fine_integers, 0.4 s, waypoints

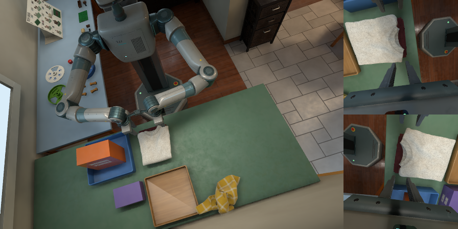R 598 -119 160, 1 1 -100, 100 3 1, 40. L 594 62 162, 0 0 -100, -100 -2 0, 34. Base. Camera 1035 206 1244, -40 -6 -91, 21 97 -16
59834,-11860,15984,21903,22519,149,3953,59366,6222,16192,-22455,21945,15,3432,0,0,0

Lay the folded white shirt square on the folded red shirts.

59801,-11850,15869,21936,22497,147,3357,59380,6233,16018,-22439,21931,3,3432,-5,16,-1
